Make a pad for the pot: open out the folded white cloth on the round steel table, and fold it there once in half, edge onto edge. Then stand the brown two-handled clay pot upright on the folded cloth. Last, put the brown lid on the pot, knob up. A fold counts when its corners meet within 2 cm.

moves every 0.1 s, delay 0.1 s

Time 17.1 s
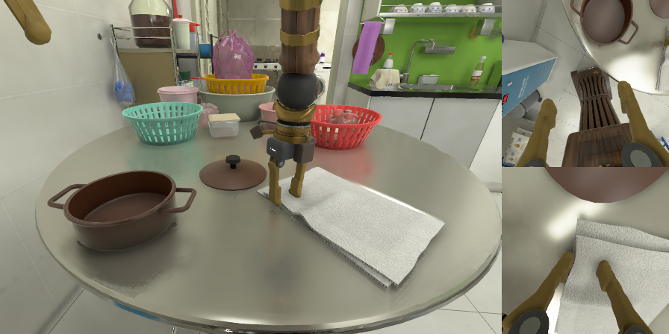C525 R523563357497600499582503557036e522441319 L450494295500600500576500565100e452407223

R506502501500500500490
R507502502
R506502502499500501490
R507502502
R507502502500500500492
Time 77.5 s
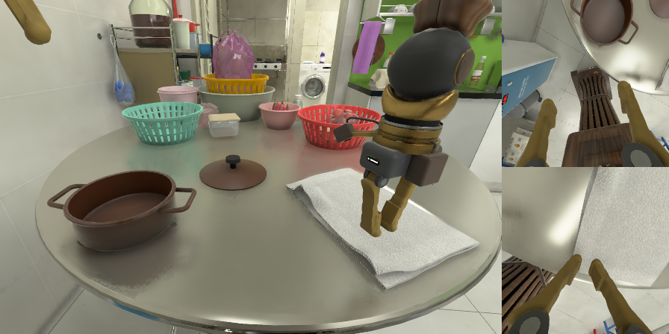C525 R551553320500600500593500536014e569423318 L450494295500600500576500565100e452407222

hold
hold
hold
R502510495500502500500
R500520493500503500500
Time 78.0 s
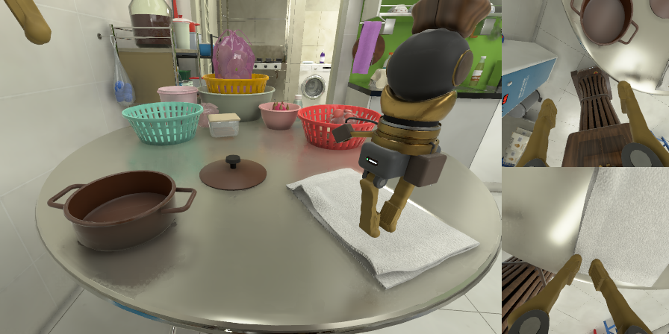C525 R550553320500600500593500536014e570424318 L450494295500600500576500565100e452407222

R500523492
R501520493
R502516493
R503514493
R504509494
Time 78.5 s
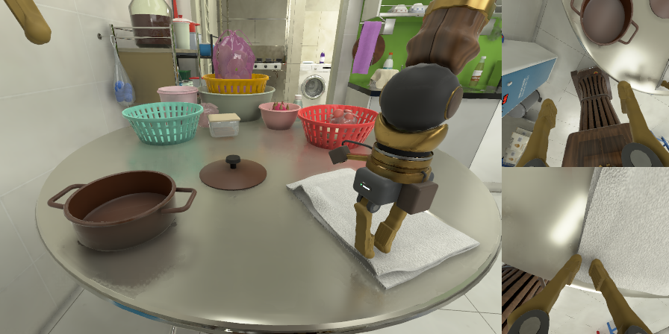C525 R550562317500600500594500534014e577436324 L450494295500600500576500565100e452407222

R503502497
R502489500
R502477504e464470491
R501471509e446460485
R500471513e428460483
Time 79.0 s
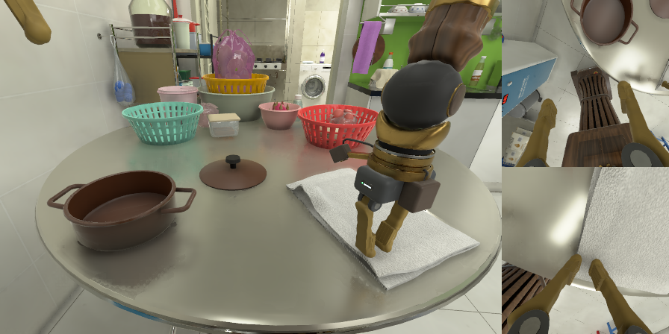C525 R550557319500600500594500534014e574430321 L450494295500600500576500565100e452407222

R500480511e431473488
R500490506500501499500e446487494
Re462499499
Re468502502
Re469503502
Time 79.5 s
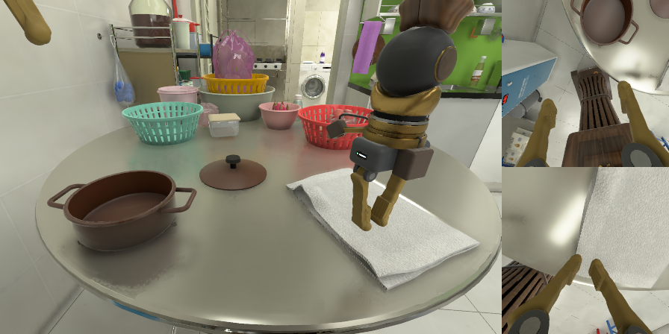C525 R549552322500600500594500533014e564422317 L450494295500600500576500565100e451407222

Re470503503
Re470503503
Re470503503
Re470503503
Re470503503
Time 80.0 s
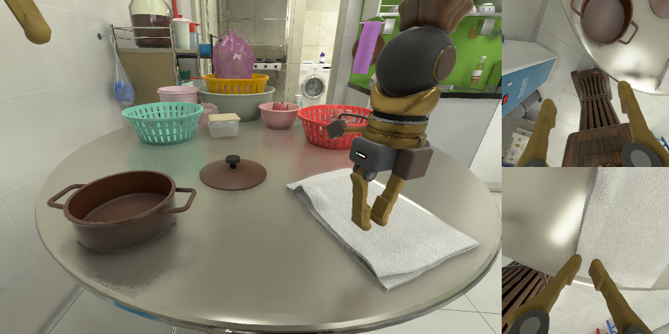C525 R549552322500600499594500533014e565422317 L450494295500600500576500565100e452407222

Re469503502
R501501497500500500505 L501500498
R490497503499497502500
R474493511499494504508e389499482
R456488519499491506500e369504470
R445486521498489506507e380513465
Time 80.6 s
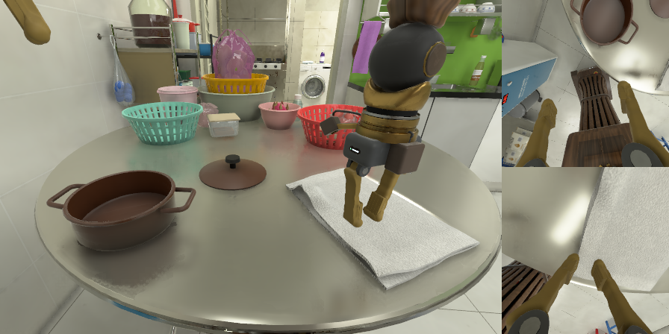C525 R545551325498600499593502536026e552420315 L450494295500600500576500565100e451407222

R442484521496488507500e405518466
R443484522496488507507
R443485523496488507500
R442487525496488507503
R441489525496488507500e469527497
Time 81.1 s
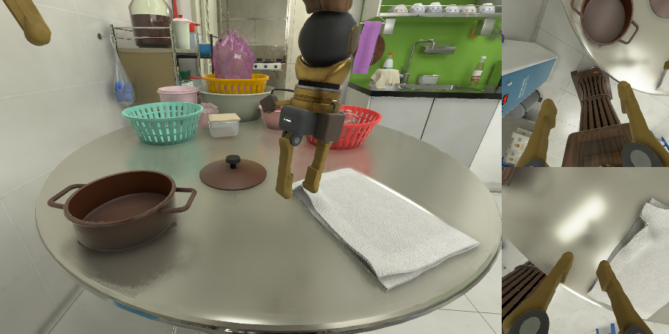C525 R520545335490599493585513551040e518422302 L450494295500600500576500565100e452407222

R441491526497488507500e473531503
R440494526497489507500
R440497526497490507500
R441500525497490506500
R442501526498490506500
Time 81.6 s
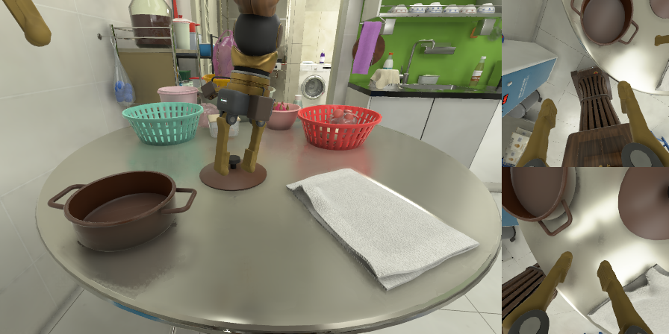C525 R492542348482597484572524565043e508433303 L450494295500600500576500565100e452407222

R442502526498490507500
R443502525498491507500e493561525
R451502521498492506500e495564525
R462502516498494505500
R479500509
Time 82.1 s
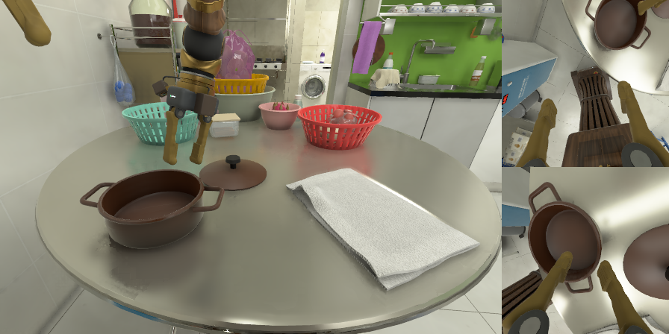C525 R467543358478595476560533573043e505450309 L450494295500600500576500565100e452407222

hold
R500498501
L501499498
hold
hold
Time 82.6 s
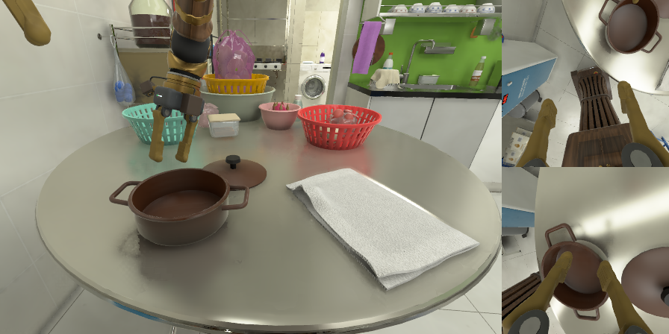C525 R463543360476594475558534574043e505453311 L450494295500600500576500565100e452407222

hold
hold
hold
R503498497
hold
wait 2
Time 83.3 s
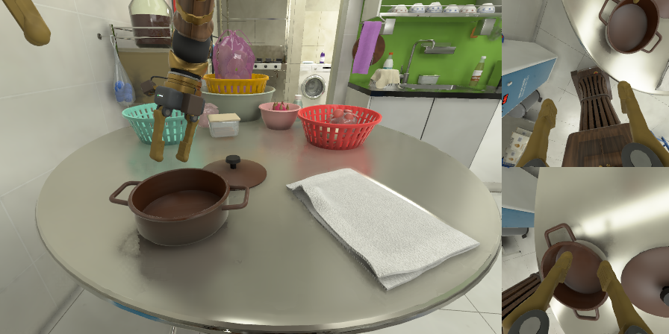C525 R463543360476594475558534574043e505453311 L450494295500600500576500565100e452407222

R516499500500500500500
R532499502500500499497
R548499504499500499500
R555499505499500499500
R551504504498500499500
R541510502499500498500
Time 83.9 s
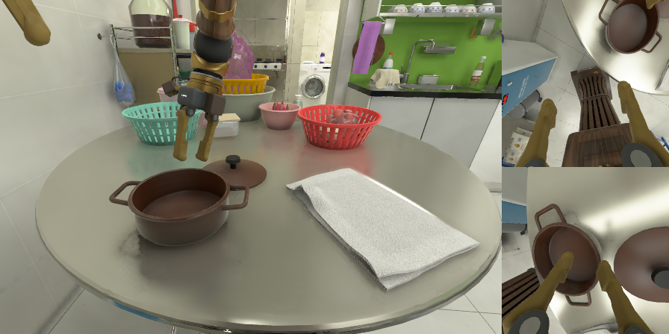C525 R476543362477594475558534574040e510448313 L450494295500600500576500565100e451407222

R524519498
R510525495e497534509
R500528492
R497528492
R496524492
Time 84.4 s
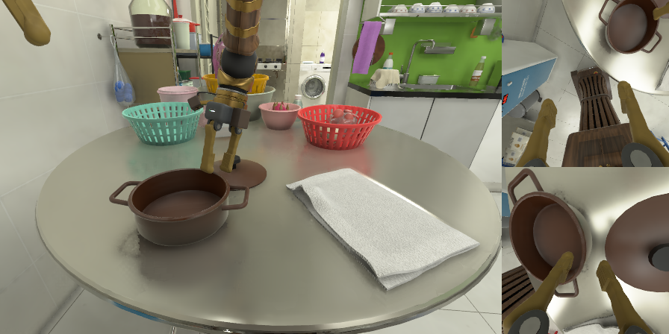C525 R486553362479594474559534573040e512453316 L450494295500600500576500565100e452407222

R497519493
R499511495
R500505496
hold
hold
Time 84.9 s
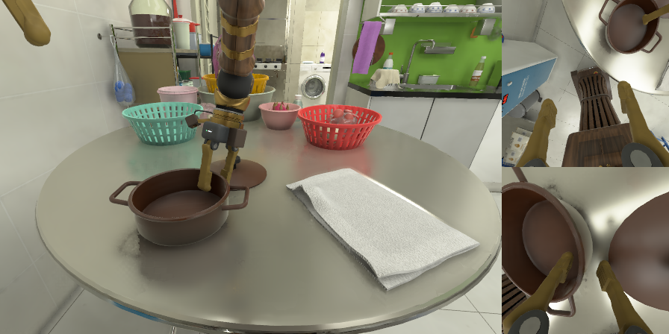C525 R484560360479594474559534573040e512456317 L450494295500600500576500565100e452407222

R501498498500500501460
hold
hold
R502499499500500500500
R502499499
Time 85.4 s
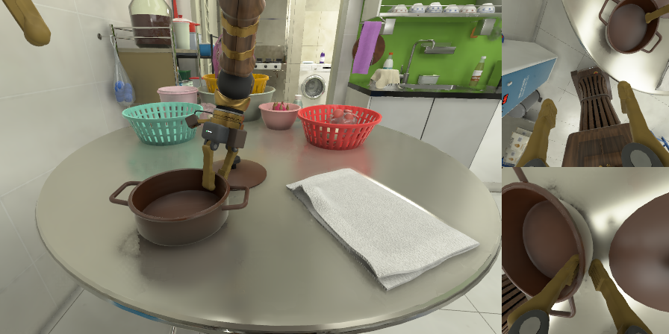C525 R484560360478594474559534573006e512456317 L450494295500600500576500565100e452407222

hold
R501497498
R502489498
R501480498
R500472498
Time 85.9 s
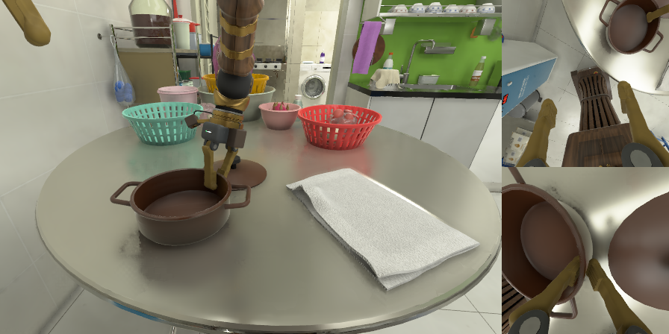C525 R485560360480595475559532574005e511456316 L450494295500600500576500565100e452407222

R500472497
R501478498
R501486498
hold
hold
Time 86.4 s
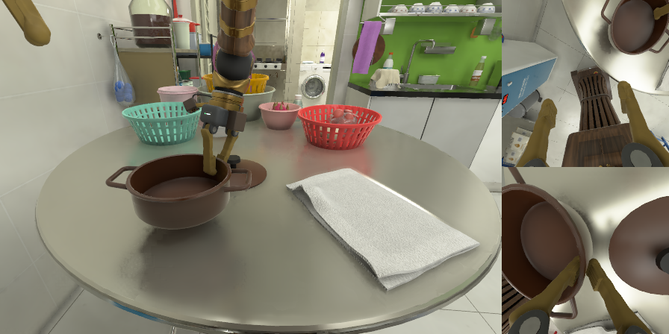C525 R485551360480595475559533574005e512449314 L450494295500600500576500565100e452407222

hold
R501497497498500502500
hold
R510495498
R526492500498500502500e508510509
R544488501e515502511
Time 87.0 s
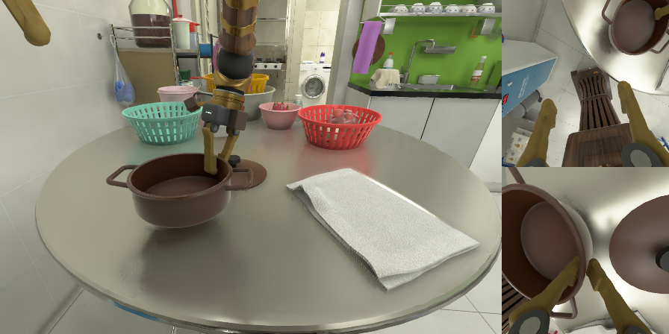C525 R487550361479594474559533574005e513448315 L450494295500600500576500565100e452407222

R557487502e523498514
R564488502
R567491502
R568494502
R568497502
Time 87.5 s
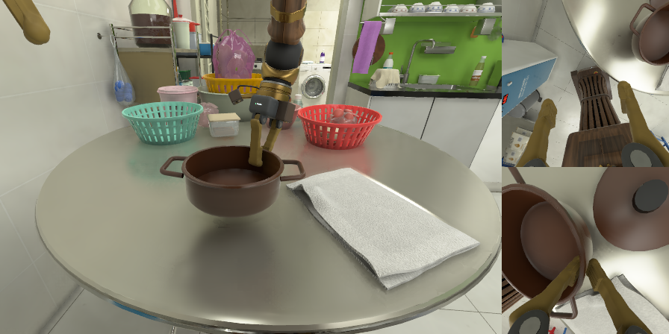C525 R511547362479594474558534574005e522441318 L450494295500600500576500565100e452407222

R569500502e530511518
R568501502e530514518
R568501502
R568501502
R568501503
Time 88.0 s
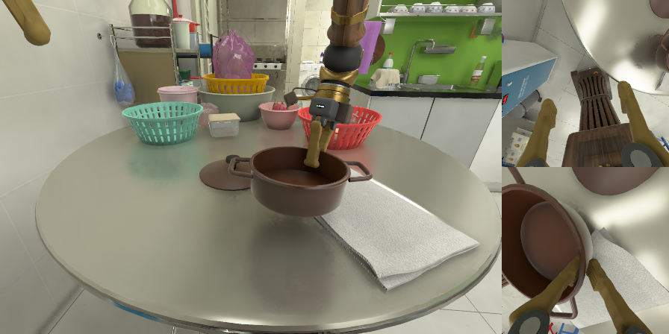C525 R540548364479594474558534574005e537440325 L450494295500600500576500565100e452407222

R568501502
R562502502
R552505501e523524510
R541509500
R531513500
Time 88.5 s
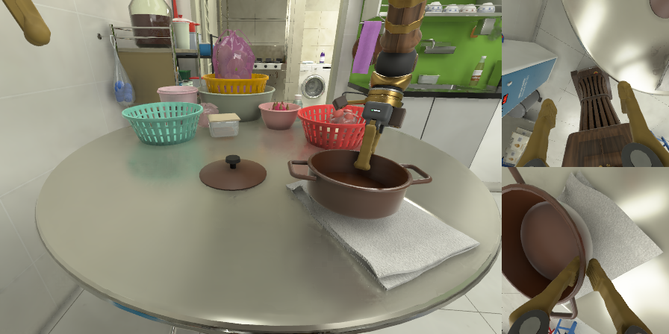C525 R567551365478594474558534574005e556445330 L450494295500600500576500565100e451407222

R523514499
R514512499
R506508498
hold
R500501498500500500530
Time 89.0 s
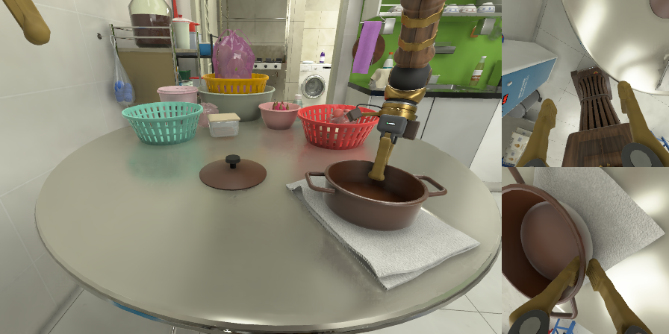C525 R573557366479594474559534574005e560451332 L450494295500600500576500565100e451407222

hold
hold
hold
hold
hold
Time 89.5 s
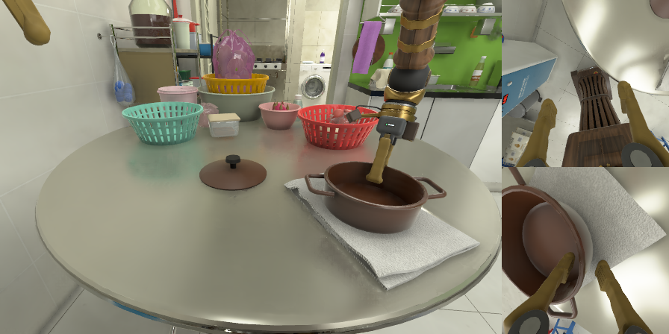C525 R573557366479594474559534574036e560451332 L450494295500600500576500565100e452407222

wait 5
R504481502
R505463506501501500504
R498448511502502500500
R486448513503504499508e480479492
R466461515505507498500e466484492
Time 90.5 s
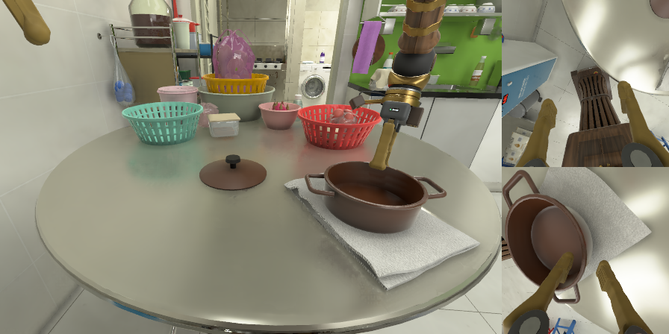C525 R573545369478594475560533573043e559442329 L450494295500600500576500565100e451407222

R448477516507510496507
R436488515508511496500
R433493515509512496508
R432494515510512496500
R433495515510512496500e446511489
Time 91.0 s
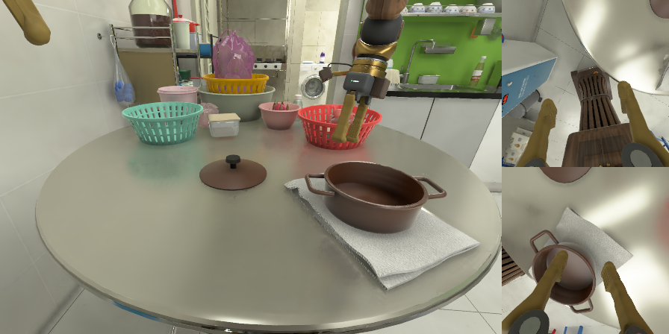C525 R550537376481598488572522566062e541434323 L450494295500600500576500565100e452407222

R432498515509511497500e445519489
R432501515508511497500
R432504515508510497500
R433505514508510497500
R433505514508510497500
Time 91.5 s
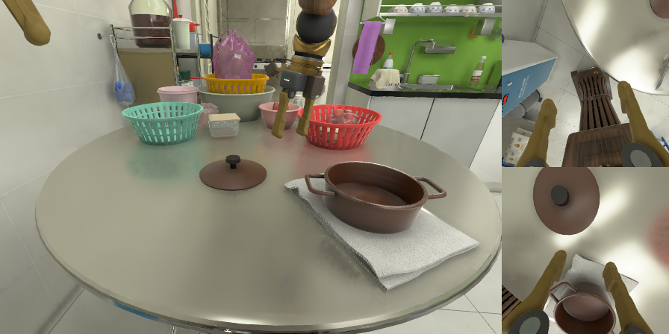C525 R520537383487599504583509555062e520439316 L450494295500600500576500565100e452407222

R435505514508510497500
R443504511507509498500
R455503508506507499500
R473501504
R488500501
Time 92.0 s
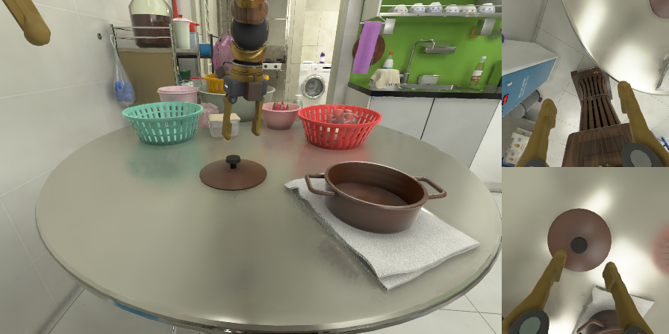C525 R495539389492599515590501544062e508449311 L450494295500600500576500565100e452407222

hold
hold
hold
R502512499
R502524499
R502532500e501544512
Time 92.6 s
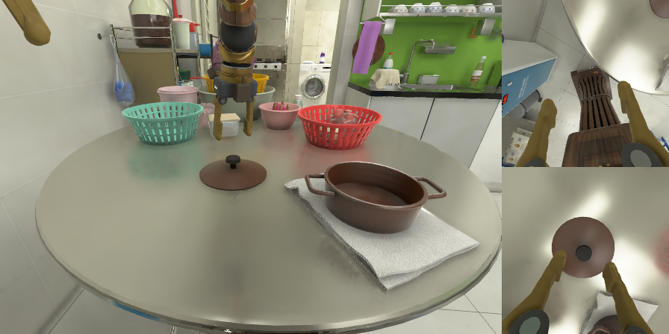C525 R493540390492598516590501544062e508449311 L450494295500600500576500565100e452407222

R501529500e502543513
R501525499
R501521499501500500500
R502520500
R501518500
